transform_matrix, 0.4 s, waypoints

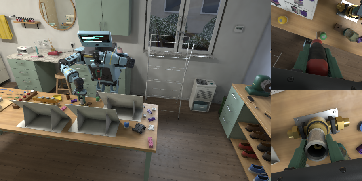R 544 -7 120, 0 0 -100, 9 -100 0, 37. L 405 135 353, -1 0 -100, 21 -98 0, 29. Base. Camera 1727 797 1057, -84 -18 -52, -23 97 3
right matrix: 0.996 0.090 0.004 0.544 0.090 -0.996 0.003 -0.007 0.004 -0.002 -1.000 0.120; gripper: 0.037
left matrix: 0.979 0.206 -0.006 0.405 0.206 -0.979 0.002 0.135 -0.005 -0.003 -1.000 0.353; gripper: 0.029
base: 0.000 0.000 0.000

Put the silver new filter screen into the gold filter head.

right matrix: 0.996 0.090 0.003 0.544 0.090 -0.996 0.003 -0.009 0.003 -0.003 -1.000 0.115; gripper: 0.033
left gripper: 0.000
